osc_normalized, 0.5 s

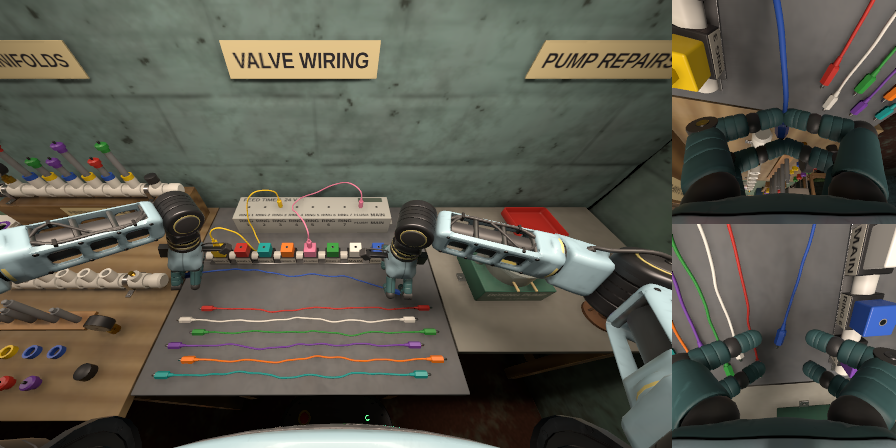R 402 -141 67, 3 1 -100, 100 -5 3, 38, tips 19 -27 112, 19 27 112, -19 27 111, -19 -27 112. L 407 368 72, -10 31 -94, -97 -25 2, 0, tips 19 6 106, 19 -8 107, -19 -4 108, -19 5 110. Base. Head 0 49. Camera 132 1 590, 66 0 -75, 0 -100 0

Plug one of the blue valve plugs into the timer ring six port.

[0.036, 0.225, 0.135, 0.546, -0.062, -0.034, 0.31, 0.000, 0.000, 0.000, 0.000, 0.000, 0.000, 0.000, 0.000, 0.000, 0.000, 0.000, 0.000, 0.022, -0.367, 0.105, -0.524, -0.017, -0.125, 1.00, 0.000, 0.000, 0.000, 0.000, 0.003, -0.006, 0.000, 0.000, -0.006, 0.000, -0.003, -0.006, 0.000, 0.000, 0.000, 0.000, 0.000]
